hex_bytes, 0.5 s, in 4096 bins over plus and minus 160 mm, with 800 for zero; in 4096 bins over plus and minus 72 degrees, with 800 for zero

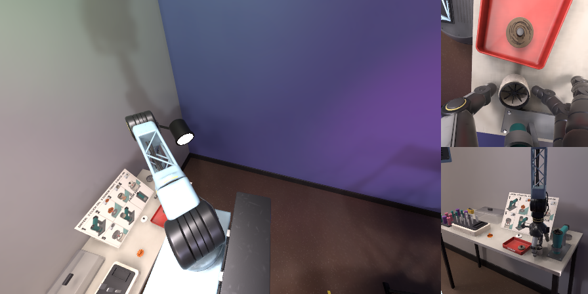R -388 1205 599, 0 100 0, -99 0 14, 71, tips 0 -48 176, 30 114 166, 0 46 178, -30 114 165. Camera 1234, 0 73 68, 100 0 0

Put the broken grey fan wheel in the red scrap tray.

7FD7F16398018017E38C58007FF7C280082E7D68007E07C88008317D6
